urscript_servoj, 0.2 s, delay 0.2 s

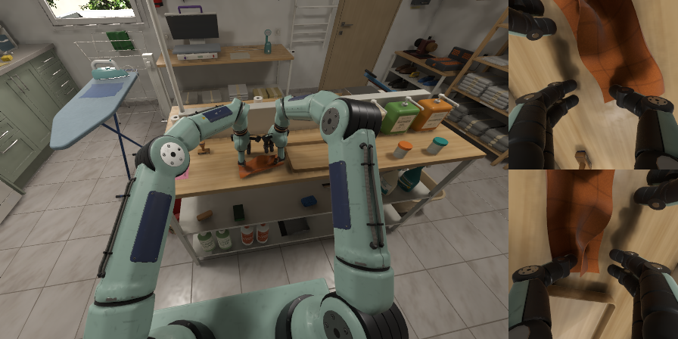R joints -6 48 -9 73 -27 60 -25, 751 -225 930, 16 8 -98, 96 23 17, 54, tips 0 -39 176, 15 37 178, -15 37 178. L joints -17 68 21 51 -63 78 3, 755 -83 933, 17 -8 -98, -95 26 -18, 54, tips 0 39 177, 15 -37 178, -15 -38 178. Torso joints 499. Camera 50 -13 1586, 68 -11 -72, -16 -99 0
servoj([-0.1067, 0.8312, -0.1569, 1.2685, -0.4713, 1.0491, -0.4344]) # right
rq_move(165) # right
set_thumb([0.000, -0.039, 0.176]) # right
set_index([0.015, 0.037, 0.178]) # right
set_middle([-0.015, 0.037, 0.178]) # right
servoj([-0.2922, 1.1834, 0.3626, 0.8900, -1.1030, 1.3645, 0.0597]) # left
rq_move(165) # left
set_thumb([0.000, 0.039, 0.177]) # left
set_index([0.015, -0.037, 0.178]) # left
set_middle([-0.015, -0.038, 0.178]) # left
set_torso([0.499])

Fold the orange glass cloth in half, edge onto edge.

servoj([-0.0965, 0.9057, -0.1535, 1.1244, -0.4818, 1.1307, -0.4781]) # right
servoj([-0.3140, 1.2679, 0.3451, 0.7018, -1.1043, 1.4399, -0.0494]) # left
